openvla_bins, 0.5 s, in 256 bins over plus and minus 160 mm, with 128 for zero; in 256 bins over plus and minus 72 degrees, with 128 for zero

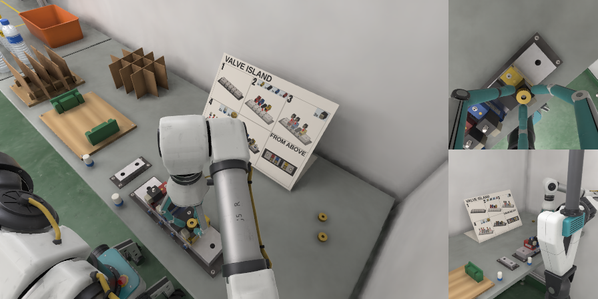R -80 180 621, -5 67 74, -42 66 -62, 31, tips 0 -22 199, 19 11 200, -19 11 200. Base. Camera 696, 2 -66 -75

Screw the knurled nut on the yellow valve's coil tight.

128 129 128 130 89 84 45 128 128 128 128 128 128 128 128 128 128 128 128
